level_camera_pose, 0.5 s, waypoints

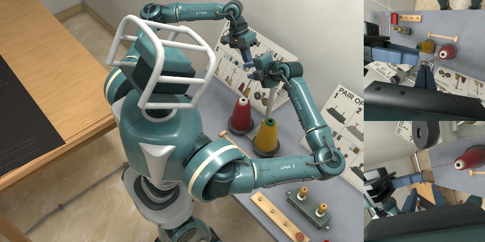R 191 898 947, -48 57 67, 33 82 -46, 36. L 196 908 989, 29 86 -42, -50 51 70, 2. Base. Camera 1271, -5 78 63, 100 6 0
R548725487452557567533582454036 L549727497529586458450551570002 B500500500

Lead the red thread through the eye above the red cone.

R546726488452557567533582454018 L549727497529586458450551570006
